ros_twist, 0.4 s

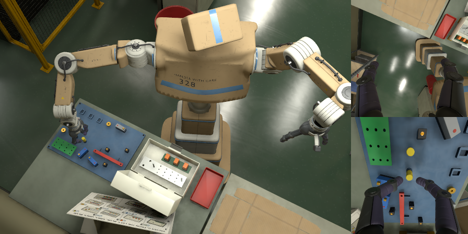R 245 -582 64, -1 0 -100, -92 40 1, 26, tips 0 -22 146, 0 21 146. L 378 372 517, 0 0 -100, 0 -100 0, 126, tips 0 75 146, 0 -74 147. Base. Camera 882 -37 1718, -43 -5 -90, -8 100 -1

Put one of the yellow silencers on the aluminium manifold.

right_twist: {linear: {x: -0.001, y: -0.001, z: -0.038}, angular: {x: 0.00, y: 0.00, z: 0.00}}
right_gripper: {position: 0.014}
right_thumb: {thumb_x: 0.000, thumb_y: 0.013, thumb_z: 0.000}
right_index: {index_x: 0.000, index_y: -0.012, index_z: 0.000}
left_twist: {linear: {x: 0.000, y: 0.000, z: 0.000}, angular: {x: 0.00, y: 0.00, z: 0.00}}
left_gripper: {position: 0.126}
left_thumb: {thumb_x: 0.000, thumb_y: 0.000, thumb_z: 0.000}
left_index: {index_x: 0.000, index_y: 0.000, index_z: 0.000}
cmd_vel: {linear: {x: 0.000, y: 0.000}, angular: {z: 0.000}}
